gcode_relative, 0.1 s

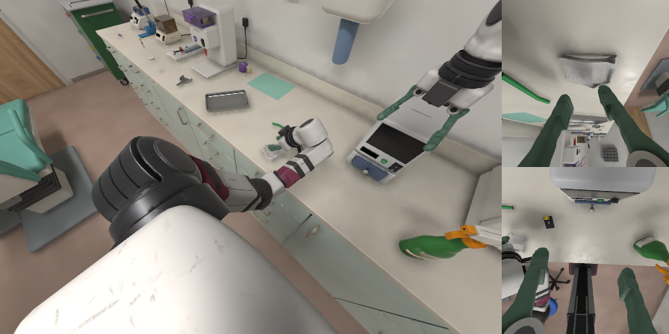R 556 0 302, 0 0 -100, -21 -98 0, 100. L 488 299 60, 9 59 -80, -99 -4 -14, 39. Camera 99 50 580, 38 39 -84, 71 -70 0

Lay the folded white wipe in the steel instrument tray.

T2 G91 G1 X-1.8 Y-0.9 Z-1.1 A1.7 B2.2 C-2.7 S38.7
